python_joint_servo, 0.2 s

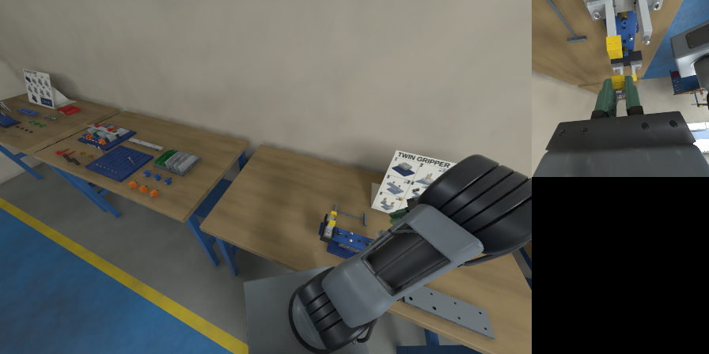R joints 73 22 106 26 79 35, 241 -324 245, 29 51 -81, -88 48 -1, 16. Torso joints 585. Base. Head -10 46. Camera 16 152 764, 69 -12 -72, -17 -98 0
arm.servo_j([1.273, 0.381, 1.850, 0.448, 1.387, 0.606])
arm.gripper.move(0.016)
torso.move(0.585)
base.move(0.000, 0.000, 0.000)
head.move(-0.175, 0.803)

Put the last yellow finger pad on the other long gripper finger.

arm.servo_j([1.269, 0.382, 1.850, 0.448, 1.385, 0.610])
arm.gripper.move(0.001)
base.move(-0.027, 0.001, -0.057)
head.move(-0.172, 0.804)
